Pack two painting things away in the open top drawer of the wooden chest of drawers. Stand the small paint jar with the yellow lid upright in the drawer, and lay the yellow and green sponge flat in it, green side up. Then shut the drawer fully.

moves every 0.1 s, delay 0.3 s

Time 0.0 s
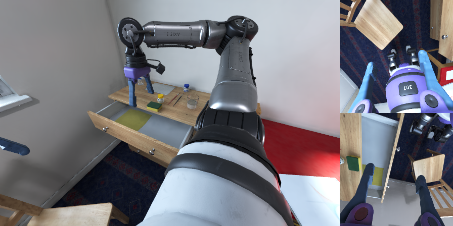C538 R477559352500600500454500411100e556508361 L414558277500600500545500589100e399512199

hold
R500500501
R500499504500502501500
R500498510500505502500
R501498517500509503500
R502497523500512503500e509506499
R503497529500515504500e511507499
R505497535500518505500e512512500
R507499540500521506500e513516501
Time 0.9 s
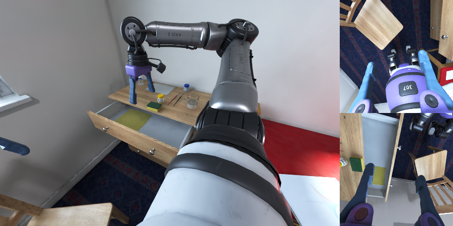C538 R477558357497600500445498416100e559511361 L414558277500600500545500589100e399512199

R510501544499523506500e512519501
R512504546498525506500e511522501
R514509548498527505500e509524502
R516514548497528504500e506526503
R517520547495528503500e503528504
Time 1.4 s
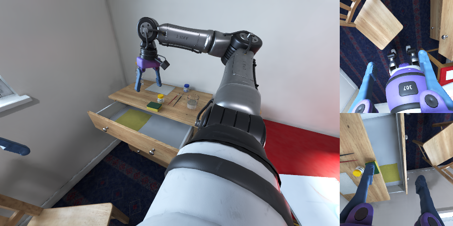C538 R481558379486599501418489444100e566521362 L414558277500600500545500589100e399512199

R516525545495528502500e499529505
R513530542495527501500e494528505
R510534538494526500500e489528506
R507535534494526498500e485527507 Le500498500
R503535530494524496500e481523507
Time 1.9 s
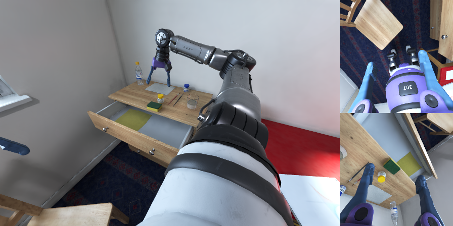C538 R490568404480598501402480495100e566537364 L414558277500600500545500589100e399513199

R499535528495524495500e475521508
R495532523497522494500e473516508
R493528519498520492500e472511507
R491521517499518492500e470507507
R490514516501516492500e471503505
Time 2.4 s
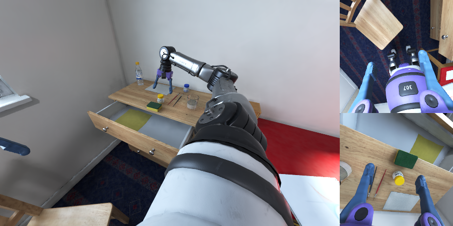C538 R492588421485599497410488541100e555550368 L414558277500600500546500589100e399512199

R491509515503515491500e471499504
R492503514504514492500e473496504
R492499513505512492500e475494503
R493495513505511493500e477492502
R494491512505510494500e479491501
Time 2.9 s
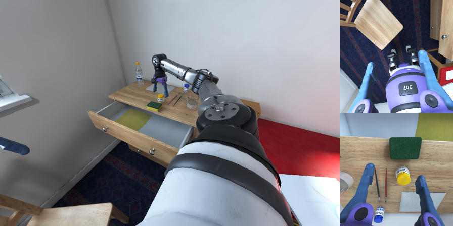C538 R487597430501600500427501568100e538551371 L414558277500600500546500589100e399512199

R496489510506509494500e484491500
R497489508505507495500e486492500
R499491507504505496500e489493500
R499493505503504497500
R499495504502503499500
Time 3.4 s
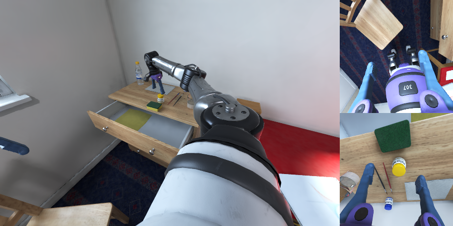C538 R484592437514599508442502581100e527545372 L414558277500600500545500589100e399512199

R499498502501501500500
R500500500
hold
hold
R501510501500500500497
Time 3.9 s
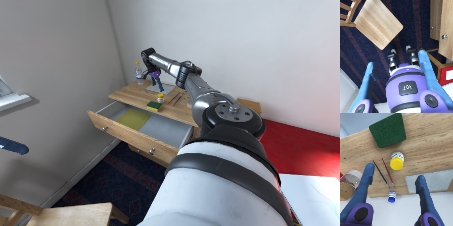C538 R483588439517598510446501584100e524543371 L414557277500600500545500589100e399512199

R502520502500500500489
R504531504
R506540505500500500488
R507541505
R507537505
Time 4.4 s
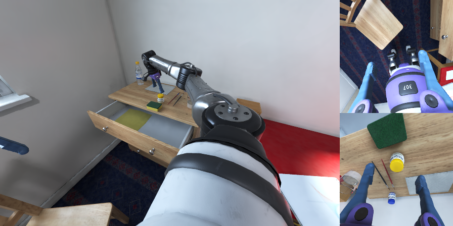C538 R484595440518598511446501584090e524546371 L414557277500600500545500589100e399512199

R505527504
R503517502
R501508500
R500502500501500500503
R500500500500500500503
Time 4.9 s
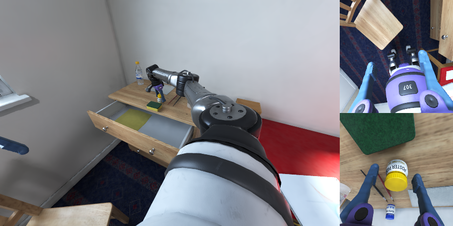C538 R487614442518598510446501584082e523553370 L414557277500600500545500589100e399512199

R500500500500500500460
R500499500500500500460
R501499500500500500460
R500500500500500500460
R499499500500500500490
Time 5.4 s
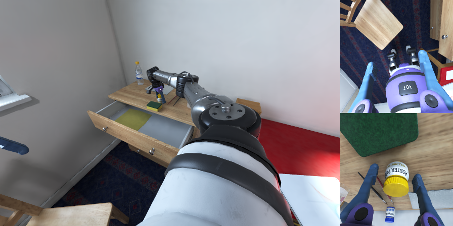C538 R487615442518598511446500584066e523553370 L414557277500600500545500589100e399512199

R499491499500500500490
R500482497500500500490
R501478496
R501479496
R500487498
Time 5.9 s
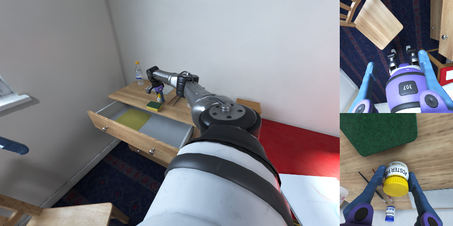C538 R487612442518598511446500584051e525552371 L414557277500600500545500589100e399512199

hold
R500500500
hold
R500499499
R500494494500503500500
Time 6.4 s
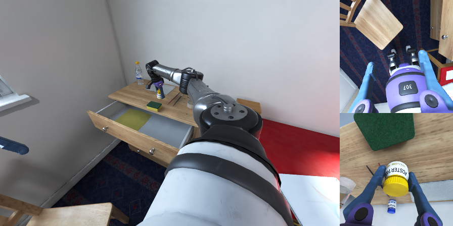C538 R487605441518598511446500584051e527549371 L414557277500600500545500589100e399512199

R500488486500507500500
R500486476500512500500
R501487468499516500500
R501493465499518500500
R500498465499518500500
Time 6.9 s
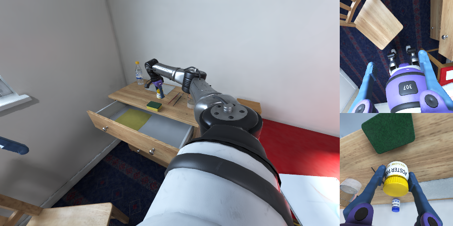C538 R487601434519598510456500590051e533548371 L414557277500600500545500589100e399512199

R500501464499519500500
R500501464499519500500
R501500464499519500500
R501500464499519500500
R501500464499519500500
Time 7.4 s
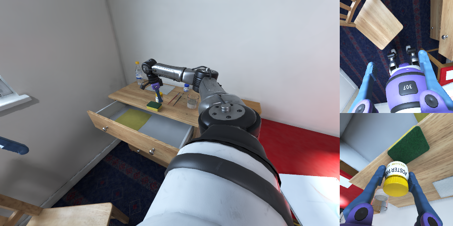C538 R488599415521598503489500599051e544548371 L414557277500600500545500589100e399512199

R500499464499519500500
R500500463499519500500
R501503463499519500500
R500514466499518501500
R499527470499516500500
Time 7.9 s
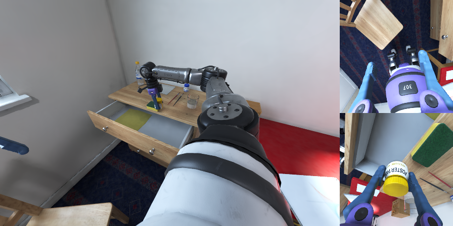C538 R488599395520598495525500597051e552546369 L414557277500600500545500589100e399512199

R499540481499510500500
R500549493
R501554498
R501554499
R501551499e489511501
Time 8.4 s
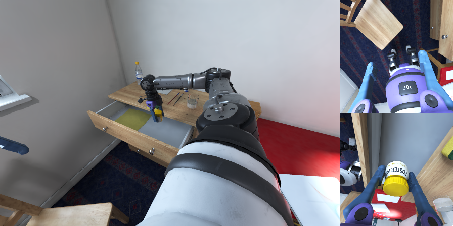C538 R488617382519598490546500589051e554548368 L414557277500600500545500589100e399512199

R500548500
R499543500
R500538500
R500528501
R500518501
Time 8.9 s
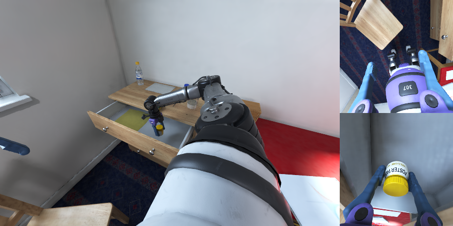C538 R488645382519598490546501589051e548557369 L414558277500600500545500589100e399512199

R499510500
R500506500
R500503500
hold
hold
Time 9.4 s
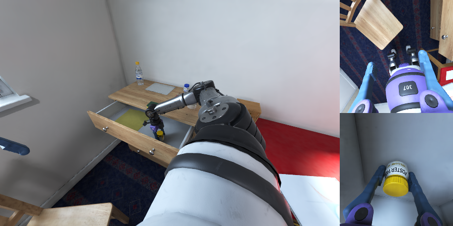C538 R488655382518598490546501589051e545561368 L414558277500600500545500589100e399512199

R500500500
hold
hold
hold
R500500500500500500525
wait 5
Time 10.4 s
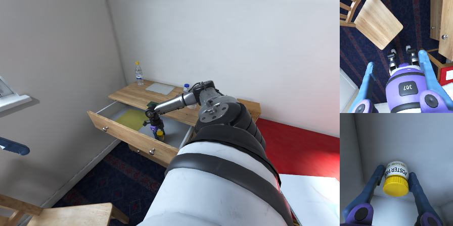C538 R488655382518598490546500589075e545561368 L414558277500600500545500589100e399512199

R500497500
R500489500
R500478500
R500464500
R499454500500500501500
R499451501501500502500
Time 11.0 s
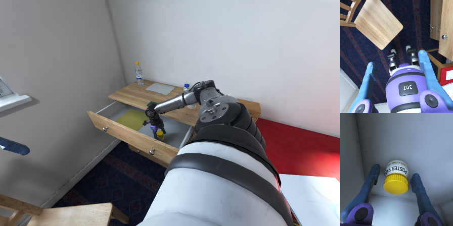C538 R488652382518598490546500589076e547559368 L414558277500600500545500589100e399512199

R501451501501499502500
R501451501501499502500
R499451503501499503505
R496452508501499503500
R494458517501499503500
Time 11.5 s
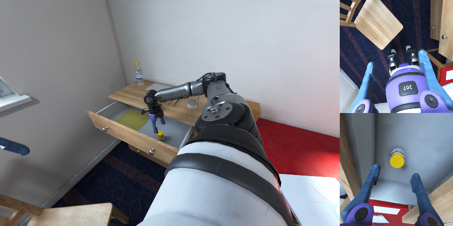C538 R488626382515599492545500589076e556549368 L414558277500600500545500589100e399512199

R492469531501499504500
R489481541502499504505
R487492546502499504500
R486499548502499504504
R486502548503499504500
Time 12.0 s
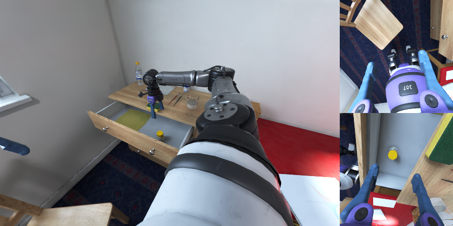C538 R485604393508600495543501590085e555546368 L414558277500600500546500589100e399512199

R487502543503498503500
R490502532502499502500
R493501520502500502500
R497501509
R499501502501499500505
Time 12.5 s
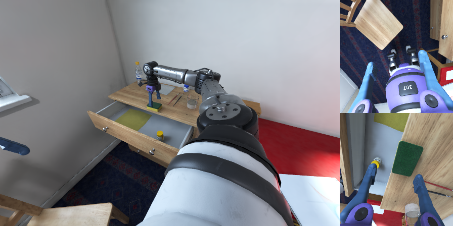C538 R479603416502600498541501591090e543550370 L414558277500600500545500589100e399512199

R500501500501500500500
R500500500
hold
R500500500500500500497
hold
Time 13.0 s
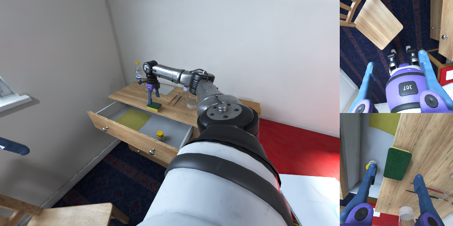C538 R477603421500600499541501591095e539551371 L414558277500600500545500589100e399512199

hold
hold
R499505500e500498500
R499512500500500500496
R500520500
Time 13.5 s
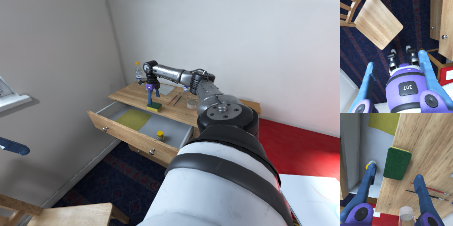C538 R477603421500600500541501591092e539551371 L414558277500600500545500589100e399512199

R500527500500500500497
R500526500
R500521500
R500514501
R500508500
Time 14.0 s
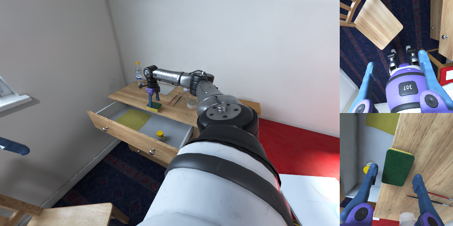C538 R477613421500600499541501591085e539553371 L414558277500600500545500589100e399512199

R500504500
hold
hold
R500500500500500500463
hold
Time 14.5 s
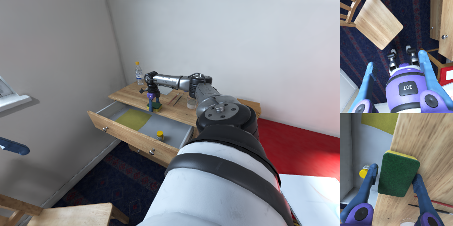C538 R477619421500600500541501591085e538554370 L414558277500600500545500589100e399512199

hold
hold
hold
hold
R500499499
R499495498
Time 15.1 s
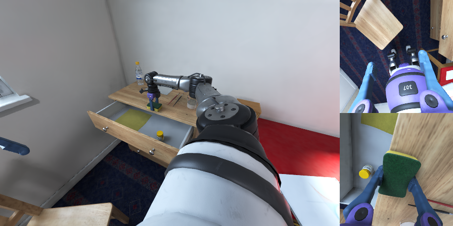C538 R477619421500600500541500591050e538554370 L414558277500600500545500589100e399512199

R499490498
R498483497
R496478495
R497480495
R499487497
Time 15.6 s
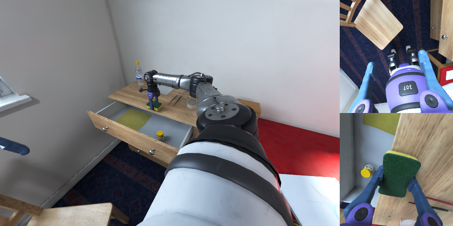C538 R476615420500600500541500591050e539554370 L414558277500600500545500589100e399512199

R499494499
hold
hold
hold
R496501492500501500500
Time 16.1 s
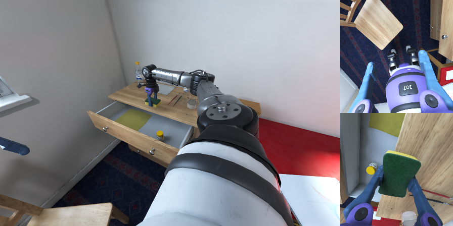C538 R475608419500600500541500591050e540551371 L414558277500600500545500589100e399512199

R492502482
R486504471500501500500
R481508462500502500500
R480519461500502500500
R483531465500502500500
R488541476
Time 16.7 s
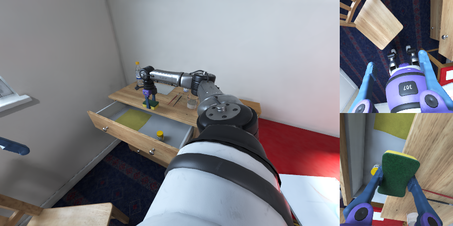C538 R471609411500600500542500591050e541552371 L414558277500600500545500589100e399512199

R493547488499501500500
R497550495
R499550497
R500549498
R500546499e490514496
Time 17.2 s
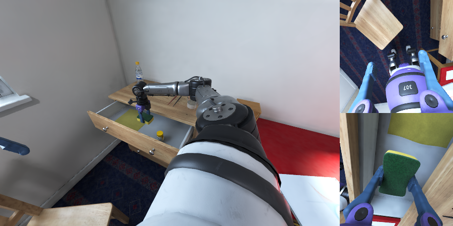C538 R463630395500600500546500589050e537560369 L414558277500600500545500589100e399512199

R500537500
R500527501
R500518500
R499509500
R499504500
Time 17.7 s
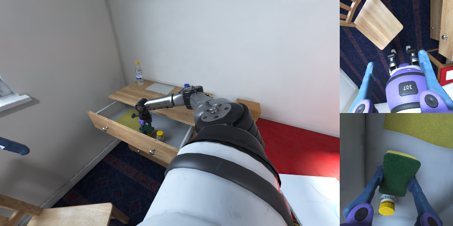C538 R463654395500600499546500589050e531568367 L414558277500600500545500589100e399512199

hold
hold
R500500500500501500534
hold
hold
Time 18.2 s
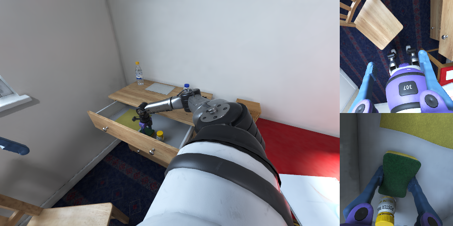C538 R463658395500600500546500589050e530570367 L414558277500600500545500589100e399512199

hold
hold
hold
R500498500
R501490500
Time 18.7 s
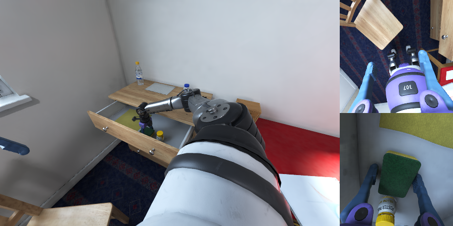C538 R463658395500600500546500589084e530570367 L414558277500600500545500589100e399512199

R501480500
R499465500502500500503
R499452500505500499495
R498449500508500498500
R496450499511500497483
R491452495513500497500
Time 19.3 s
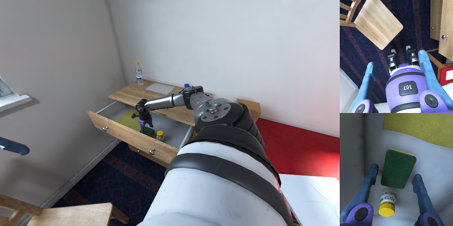C538 R463649395500600501546499589084e533565368 L414558277500600500545500589100e399512199

R486456489514500496482
R477467480515500496500
R469480472516500496479
R467491467516500496500
R466498464515500496479
